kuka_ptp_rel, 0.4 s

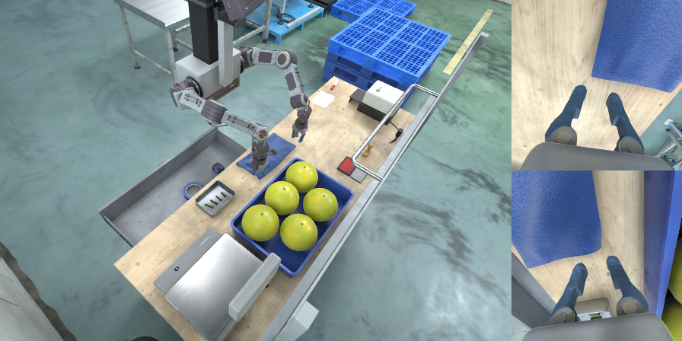R joints 111 14 44 76 54 -29 -116, 466 -170 967, 0 0 -100, 100 0 0, 29. L joints 114 6 28 75 36 -38 -107, 477 165 959, -1 -1 -100, -100 2 1, 30. Torso joints 549. Base. Camera 927 -895 2069, -34 52 -79, 78 62 7

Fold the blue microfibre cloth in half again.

R: PTP_REL {A1 -3.49, A2 -3.72, A3 -0.77, A4 -5.58, A5 -1.30, A6 -0.97, A7 -0.09}
R: GRIP(33.9)
L: PTP_REL {A1 -2.97, A2 -3.08, A3 0.41, A4 -3.72, A5 -0.37, A6 0.03, A7 1.36}
L: GRIP(34.2)
